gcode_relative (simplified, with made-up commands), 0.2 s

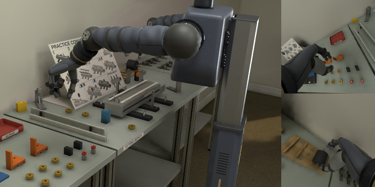R 529 -643 97, 0 0 -100, 99 -15 0, 66, tips 15 6 125, 23 88 125, 7 87 125, -10 40 66, -21 39 59. L 392 431 223, 0 0 -100, -100 -10 0, 24, tips 15 -27 124, 24 -66 125, 6 -66 126, -10 -40 66, -22 -39 60. Base. Camera -216 1542 684, 28 -90 -33, -94 -32 7

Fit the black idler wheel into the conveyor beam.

T1 G91 G1 X0.1 Y0.0 Z-12.1
